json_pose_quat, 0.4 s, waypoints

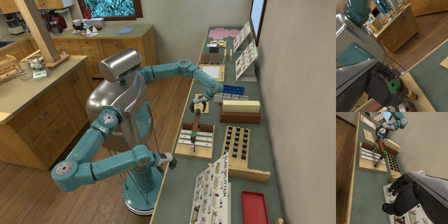R 358 -310 1074, 0 0 -100, 71 70 1, 33, tips 15 23 124, 22 70 125, 4 71 125. L 446 205 1041, -1 0 -100, 100 9 -1, 50, tips 15 -14 124, 21 -80 126, 4 -80 125. Base. Camera 582 -832 1893, -25 73 -63, 96 25 -9
{"right": {"position": [0.358, -0.310, 1.074], "rotation": [0.001, 0.385, 0.923, 0.002], "gripper": 0.033, "thumb": [0.015, 0.023, 0.124], "index": [0.022, 0.070, 0.125], "middle": [0.004, 0.071, 0.125]}, "left": {"position": [0.446, 0.205, 1.041], "rotation": [0.002, -0.673, -0.739, 0.004], "gripper": 0.050, "thumb": [0.015, -0.014, 0.124], "index": [0.021, -0.080, 0.126], "middle": [0.004, -0.080, 0.125]}, "base": [0.000, 0.000, 0.000]}

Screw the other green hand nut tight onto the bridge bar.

{"right": {"position": [0.358, -0.309, 1.074], "index": [0.022, 0.070, 0.126]}, "left": {"position": [0.444, 0.205, 1.041], "rotation": [0.005, -0.311, -0.950, 0.003], "gripper": 0.051}}
